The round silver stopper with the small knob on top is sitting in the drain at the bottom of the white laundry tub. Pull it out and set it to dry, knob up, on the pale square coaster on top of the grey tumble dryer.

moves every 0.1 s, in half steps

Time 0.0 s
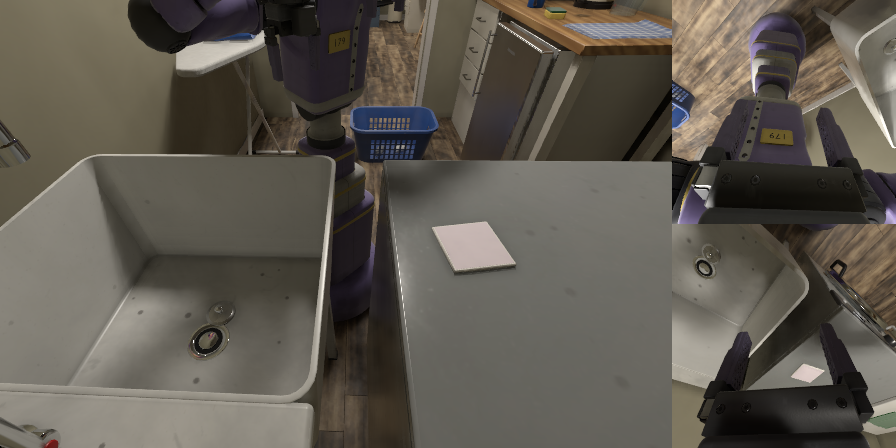C543 R481547391500600500574500568068e432525387 L522532427500600500426500432068e566510451

R500498504 L500500504
R502500502
R510508495504496498500
R521522483508490495500
R530540470511486491500
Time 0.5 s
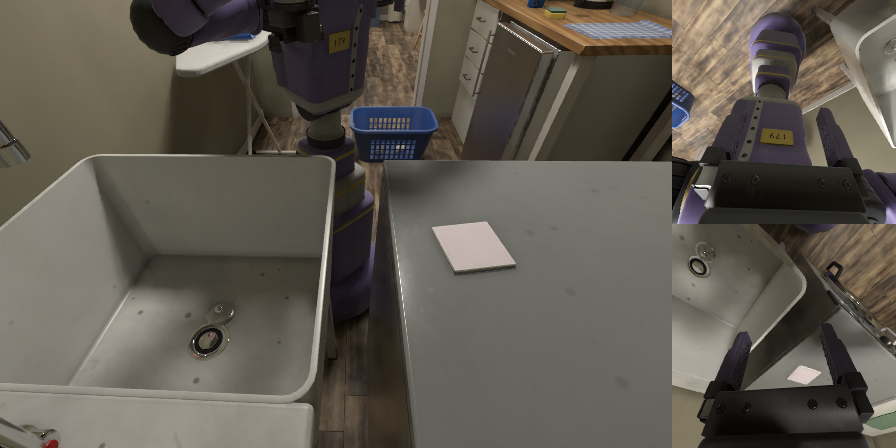C543 R484550389502600504571496570068e433526387 L522532427500600500426500432068e566510451

R533562454511480491500e504512496
R527588436507476492500e506512496
R510616420500472496500e502518498
R478642412492464503500e502524500
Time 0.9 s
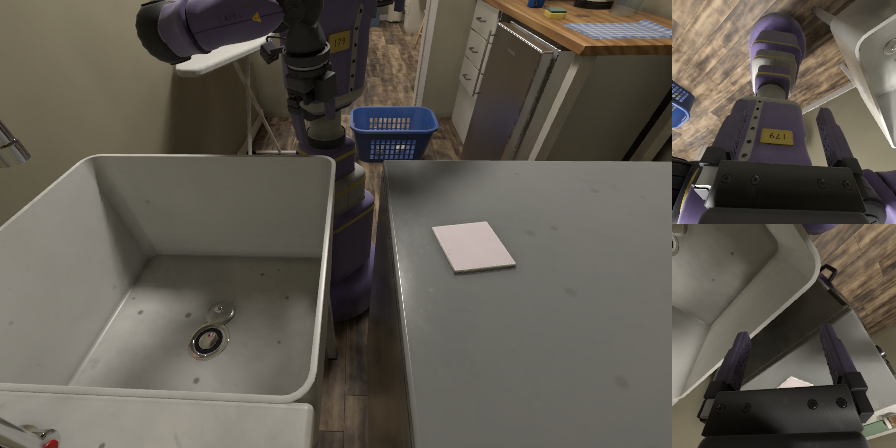C543 R489569375505599511557488581068e434530386 L522532427500600500426500432068e566510451

R440660414483454513500e500522502 L500498504
R399664423478444525500e498520504
R366652434480434535500e500524504
R347628449485426541500e500524504
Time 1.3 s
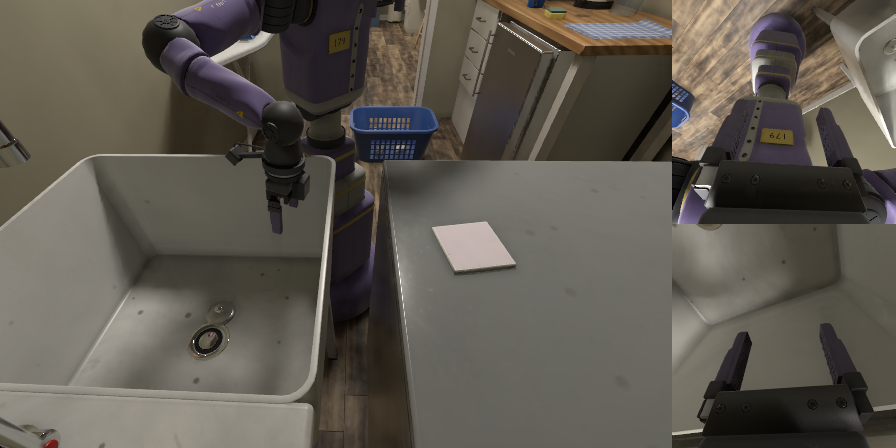C543 R469605357486599498520504598068e434535387 L522532427500600500426500432068e566510451

R344598465491426543500e498516504
R357566478497430542500
R385540488501442538500
R418522494504458528500
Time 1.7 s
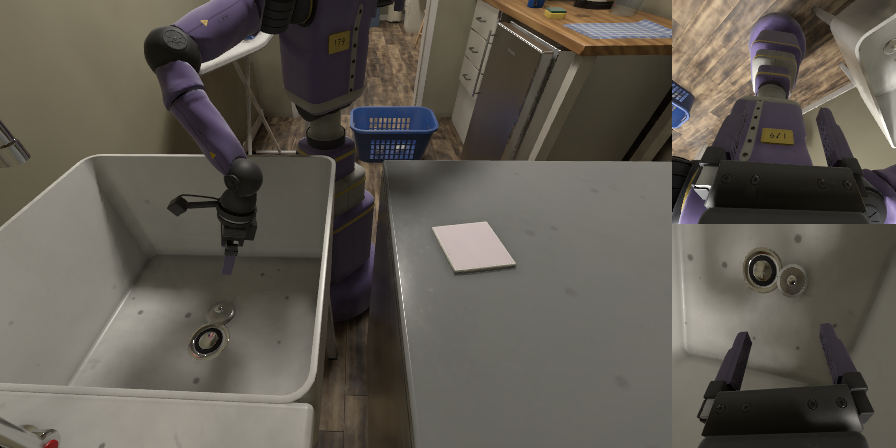C543 R439622351462591483467504594068e432538389 L522532427500600500426500432068e566510451

R456508497503476516500
R484500501
hold
hold
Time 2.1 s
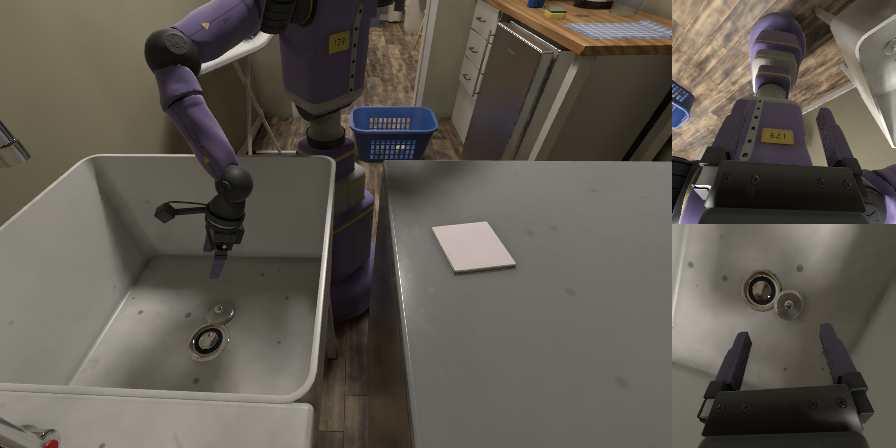C543 R433623350458588480457500590068e432538389 L522532427500600500426500432068e566510451

hold
hold
hold
R500496506
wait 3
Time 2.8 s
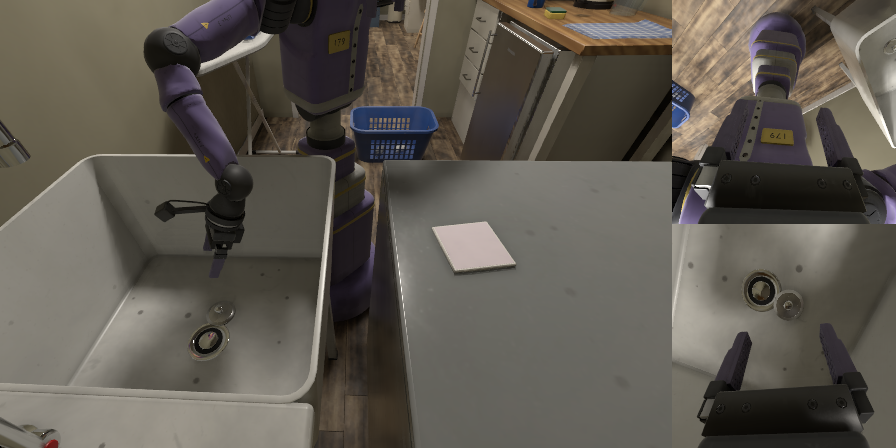C543 R433623351457588480457500590068e432538389 L522532427500600500426500432068e566510451

R502504504 L500504502
R500516504e502522500 L500518502e502512502
R500530502e498540502 L502532504e504524502
R500542502e500552502 L502542504e506536500
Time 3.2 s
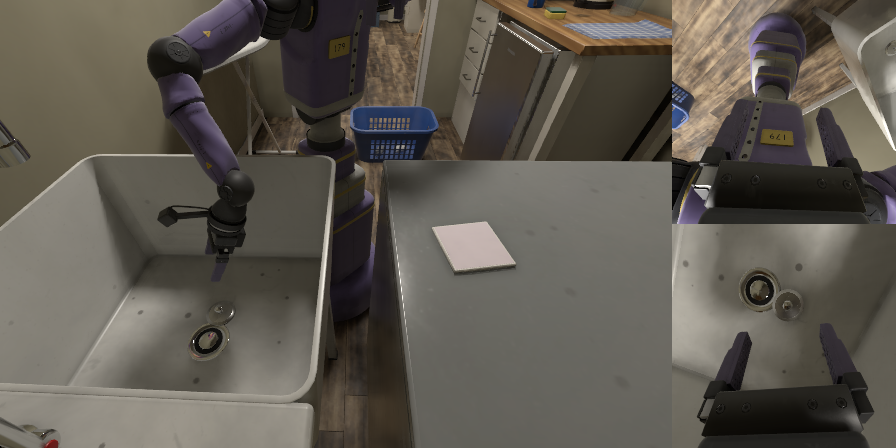C543 R433628351457588480457499590068e431542389 L522536427500600500426500432068e566513451

R500548502e504554500 L500548502e506538498
R500544504e504548498 L500546502e504536498
R500540504e502544498 L500542504e504536496
R500536502e502544498 L500538504e504536496
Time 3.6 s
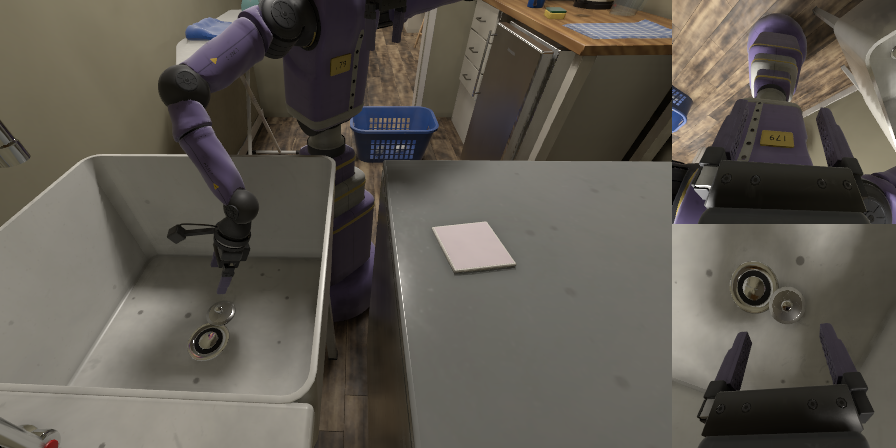C543 R433638351457588480457500590068e432553389 L522547427500600500426500432068e568521451

R500534502e500542498 L500534504e502534496
R502536502e500544498 L500536504e502536496
R502540502e500546498 L500542504e504538496
R500536502e498544500 L500538504e502536496
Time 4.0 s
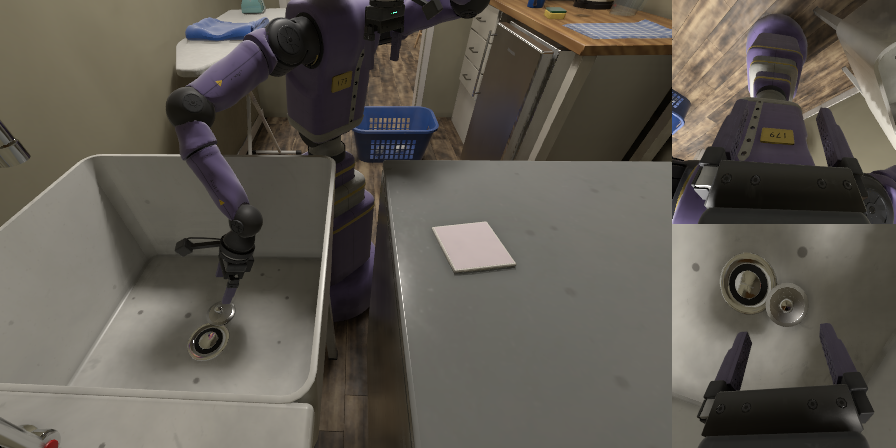C543 R433647351457588480457500590068e431562389 L522556427500600500426500432068e569528450

R500524502e496534500 L500524504e500528496
Re498518500 L498510504e498512498
hold
hold
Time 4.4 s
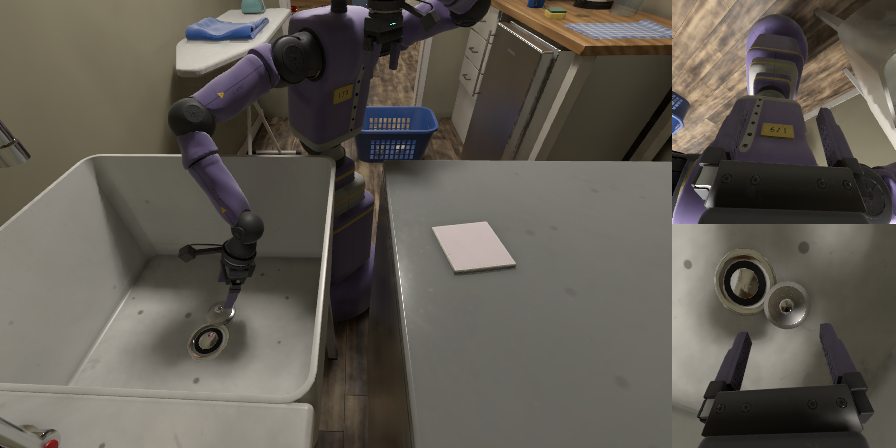C543 R433650351457588480457500590068e430566389 L522559427500600500426500432068e568531450

L502500504
hold
hold
R498506504
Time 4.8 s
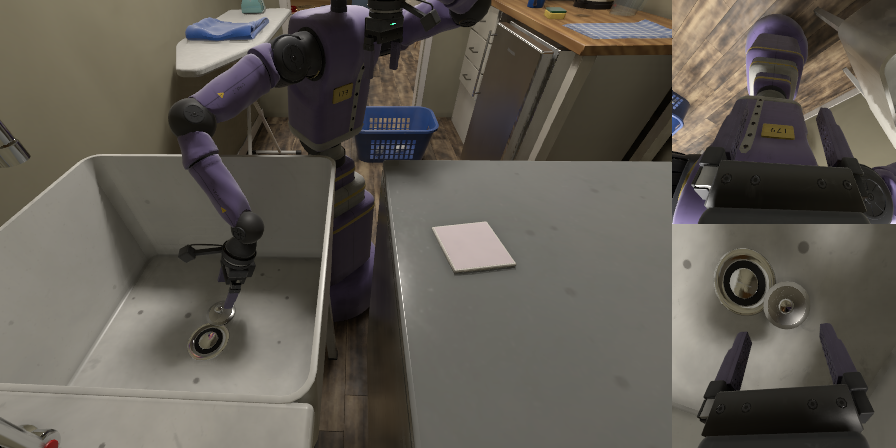C543 R433650351457588480457500590068e430566389 L522559427500600500426500432068e569531450

R489524507502502498500
R479544507504504498500e518530495
R476554502e529536490
R476546492e533534490
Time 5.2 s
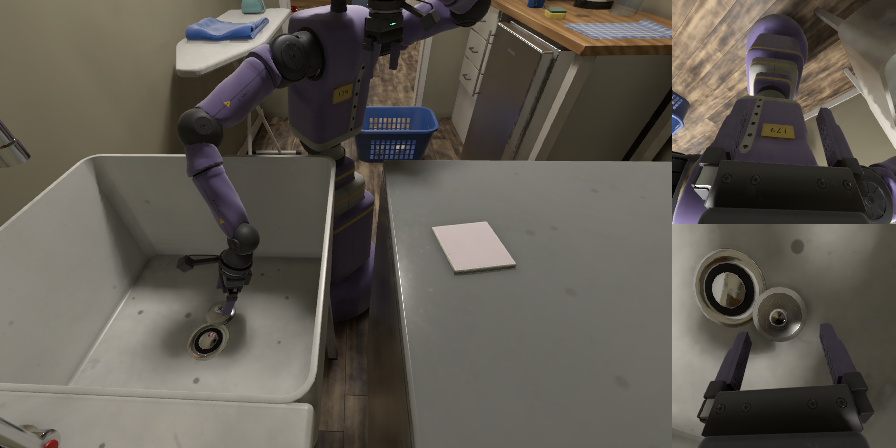C543 R429660351458589483459498591068e434571389 L522559427500600500426500432068e569531450

R481530485496496502500e531528490
R487516483494496502500e523520494
R495504492e512512497
R500498500
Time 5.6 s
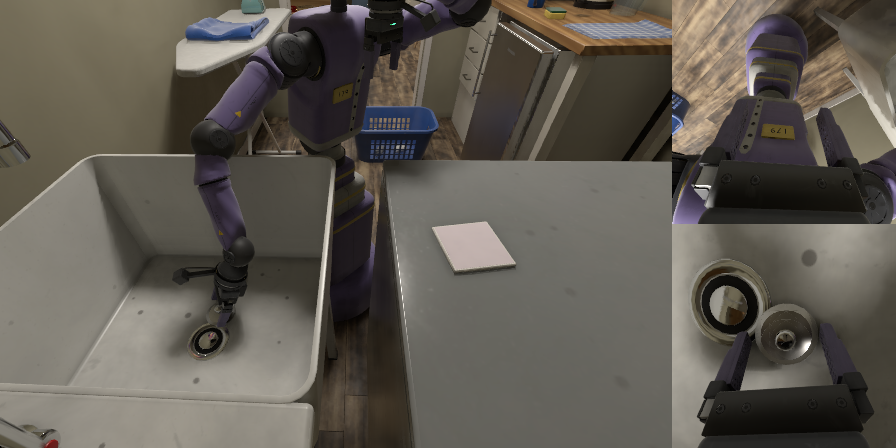C543 R426664348458588480458500591068e438575387 L522559427500600500426500432068e569531450

hold
hold
R500498502500498500460
R500498502500498500460
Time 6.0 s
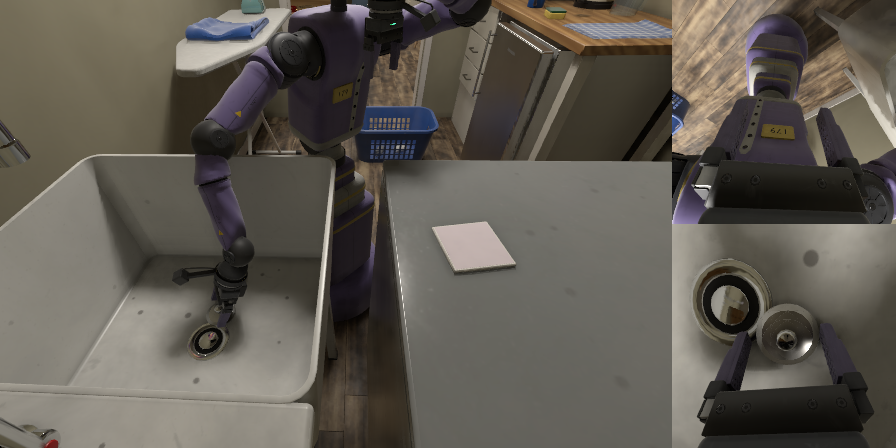C543 R426664348458588480457500590068e438575387 L522559427500600500426500432068e569531450

R500496504500500500460
hold
hold
hold
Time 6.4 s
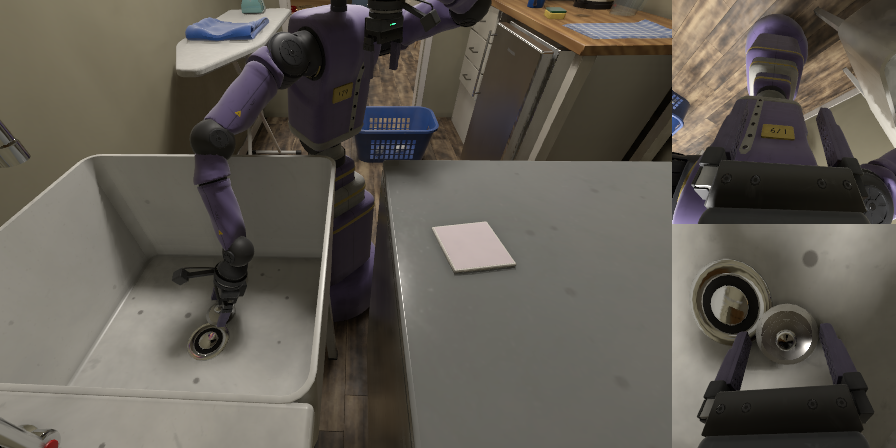C543 R426664348458588480457500590067e438575387 L522559427500600500426500432068e569531450

hold
R502498502500500500460
R502498504500500500460
R500498504498500500469
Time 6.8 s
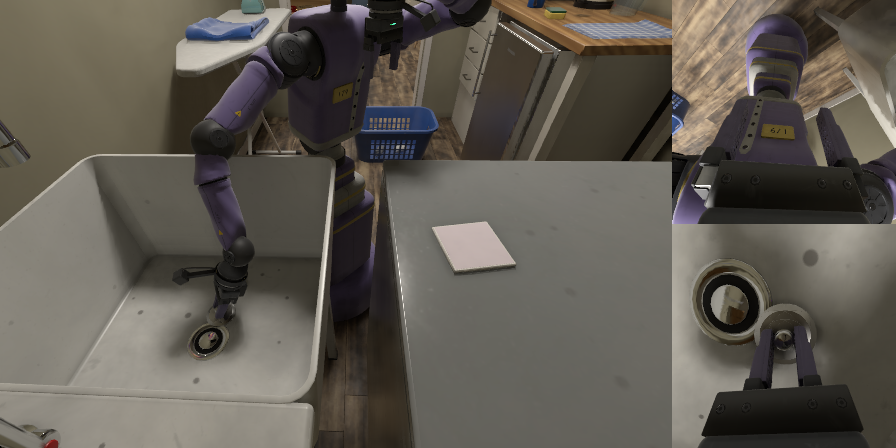C543 R426664348458588480457500590019e438575387 L522559427500600500426500432068e569531450

hold
hold
hold
hold
R500482502
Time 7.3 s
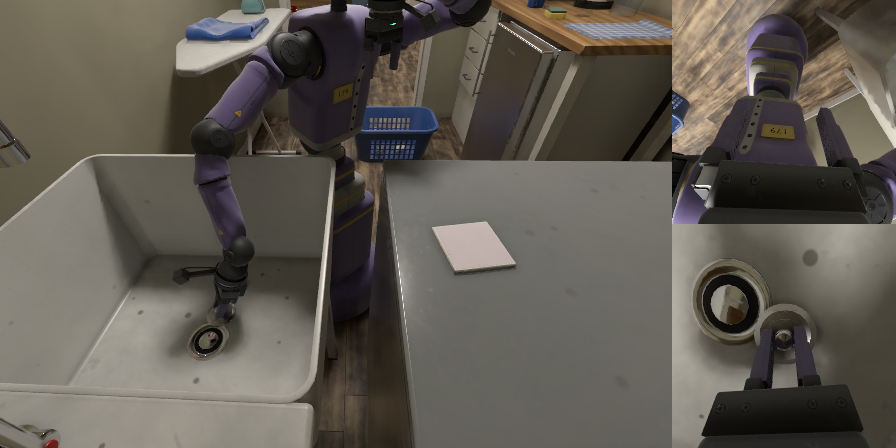C543 R426664348458588480457500590019e438575387 L522559427500600500426500432068e569531450

R500464500
R502446498
R509430493500498500500
R519414479500496500500
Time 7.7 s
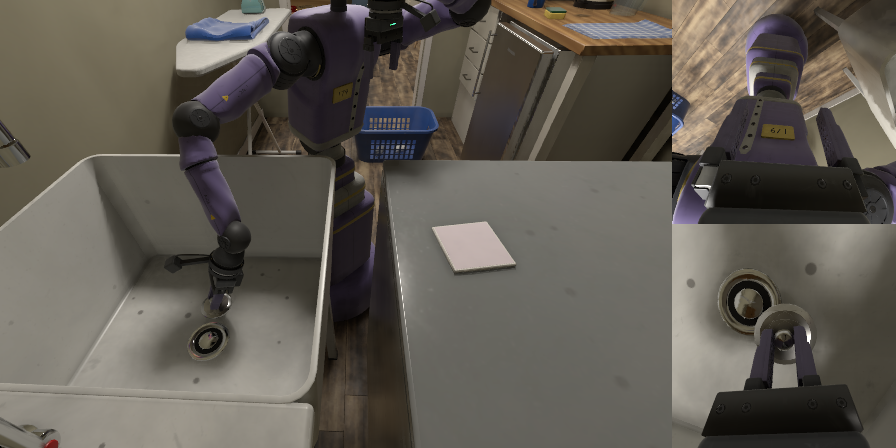C543 R427651346458588479456500590019e432566388 L522559427500600500426500432068e569531450

R532406468500492500500
R539408461500486500500
R543410457500482500500
R545408455500480500500
